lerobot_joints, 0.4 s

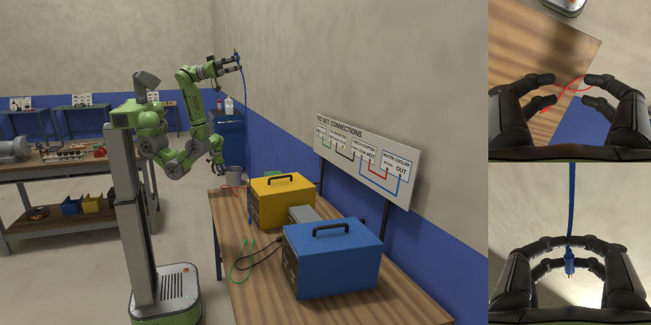R joints 31 48 75 70 145 109 57, 480 -434 880, 84 -50 21, 50 87 3, 0, tips 18 -9 131, 18 5 132, -18 12 129, -18 -14 130. L joints 3 -34 88 58 59 -147 -13, 443 217 137, 0 1 -100, -34 94 0, 37, tips 19 26 131, 18 -27 130, -18 -26 131, -18 26 131. Torso joints 747. Base. Camera 244 -1541 877, 20 92 -35, 97 -22 -2
{"right_j1.pos": 31.1, "right_j2.pos": 47.9, "right_j3.pos": 74.8, "right_j4.pos": 69.7, "right_j5.pos": 145.4, "right_j6.pos": 109.3, "right_j7.pos": 56.9, "right_grip.pos": 0, "right_thumb_x.pos": 18.4, "right_thumb_y.pos": -8.5, "right_thumb_z.pos": 131.5, "right_index_x.pos": 18.4, "right_index_y.pos": 5.3, "right_index_z.pos": 131.6, "right_middle_x.pos": -18.4, "right_middle_y.pos": 12.1, "right_middle_z.pos": 129.5, "right_ring_x.pos": -18.4, "right_ring_y.pos": -13.7, "right_ring_z.pos": 129.8, "left_j1.pos": 3.0, "left_j2.pos": -33.5, "left_j3.pos": 87.9, "left_j4.pos": 58.4, "left_j5.pos": 59.4, "left_j6.pos": -147.4, "left_j7.pos": -13.4, "left_grip.pos": 29, "left_thumb_x.pos": 18.6, "left_thumb_y.pos": 26.3, "left_thumb_z.pos": 130.6, "left_index_x.pos": 18.4, "left_index_y.pos": -26.6, "left_index_z.pos": 130.5, "left_middle_x.pos": -18.4, "left_middle_y.pos": -26.4, "left_middle_z.pos": 130.5, "left_ring_x.pos": -18.4, "left_ring_y.pos": 26.5, "left_ring_z.pos": 130.5, "t1.pos": 747.2, "forward.pos": 0.0, "left.pos": 0.0, "turn_left.pos": 0.0}

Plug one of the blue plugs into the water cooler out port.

{"right_j1.pos": 31.1, "right_j2.pos": 47.9, "right_j3.pos": 74.8, "right_j4.pos": 69.7, "right_j5.pos": 145.4, "right_j6.pos": 109.3, "right_j7.pos": 56.9, "right_grip.pos": 0, "right_thumb_x.pos": 18.2, "right_thumb_y.pos": 12.1, "right_thumb_z.pos": 114.2, "right_index_x.pos": 18.4, "right_index_y.pos": -25.1, "right_index_z.pos": 103.5, "right_middle_x.pos": -18.4, "right_middle_y.pos": -15.3, "right_middle_z.pos": 108.0, "right_ring_x.pos": -18.4, "right_ring_y.pos": 16.2, "right_ring_z.pos": 107.7, "left_j1.pos": 3.0, "left_j2.pos": -33.6, "left_j3.pos": 87.9, "left_j4.pos": 58.5, "left_j5.pos": 59.4, "left_j6.pos": -147.4, "left_j7.pos": -13.4, "left_grip.pos": 29, "left_thumb_x.pos": 18.7, "left_thumb_y.pos": 26.7, "left_thumb_z.pos": 131.5, "left_index_x.pos": 18.4, "left_index_y.pos": -26.8, "left_index_z.pos": 130.7, "left_middle_x.pos": -18.4, "left_middle_y.pos": -26.7, "left_middle_z.pos": 130.7, "left_ring_x.pos": -18.4, "left_ring_y.pos": 26.5, "left_ring_z.pos": 130.8, "t1.pos": 747.2, "forward.pos": 0.0, "left.pos": 0.1, "turn_left.pos": 0.0}
